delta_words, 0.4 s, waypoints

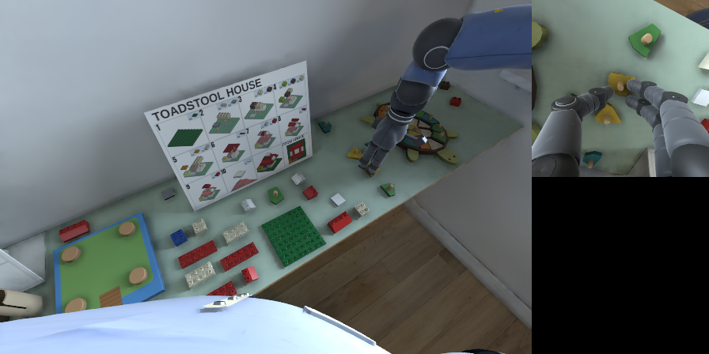R 335 576 461, 1 100 -1, -68 0 -73, 19, tips 0 -22 176, 15 20 178, -15 19 178. Base. Camera 611, 0 82 58, 100 0 0

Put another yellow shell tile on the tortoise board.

R down 3 tipaway 0 close 8t500505500i500496500m500496500 B500500500
